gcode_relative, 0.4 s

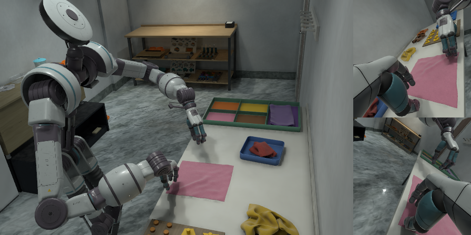R 490 -112 46, 2 10 -99, 15 98 11, 39, tips 22 28 154, 30 88 155, 6 88 155. L 586 161 130, 11 -15 -98, -58 80 -18, 39, tips 21 -28 153, 30 -88 155, 6 -88 155. Base. Camera 842 -1306 1024, -21 87 -45, 98 20 -7

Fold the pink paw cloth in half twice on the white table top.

T1 G91 G1 X6.8 Y14.1 Z16.6 A-1.7 B0.2 C1.1 S39.7
T2 G91 G1 X47.7 Y-35.1 Z-8.6 A3.0 B2.0 C-12.6 S38.9
